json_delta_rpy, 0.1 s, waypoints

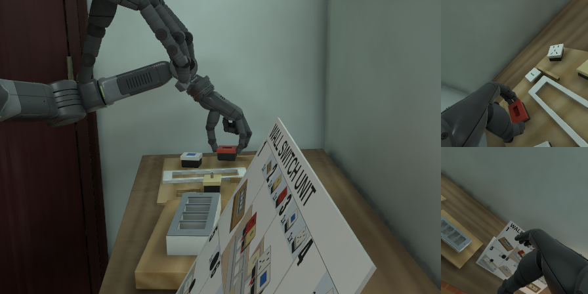R 435 -162 333, 0 0 -100, 100 0 0, 96, tips 15 -12 123, 21 106 124, 4 106 125, -13 107 122, -28 104 102. L 578 517 55, 0 0 -100, -98 21 0, 42, tips 15 -18 124, 23 -76 126, 6 -76 125, -9 -40 62, -21 -39 56. Base. Camera 508 -849 422, 4 97 -26, 100 -5 -3

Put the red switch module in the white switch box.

{"right": {"position": {"x": -0.3, "y": -0.3, "z": 0.1}, "rotation": {"roll": 0.1, "pitch": -0.1, "yaw": 0.0}}, "left": {"position": {"x": -1.0, "y": -0.5, "z": 30.6}, "rotation": {"roll": 0.5, "pitch": -0.4, "yaw": -0.4}, "grip": 0.29, "thumb": {"thumb_x": 0.9, "thumb_y": -14.0, "thumb_z": -2.1}, "index": {"index_x": -0.7, "index_y": 7.8, "index_z": -1.0}, "middle": {"middle_x": -0.1, "middle_y": 7.0, "middle_z": -1.7}, "ring": {"ring_x": 0.0, "ring_y": 0.0, "ring_z": -3.0}, "little": {"little_x": -0.1, "little_y": -0.3, "little_z": -2.8}}}
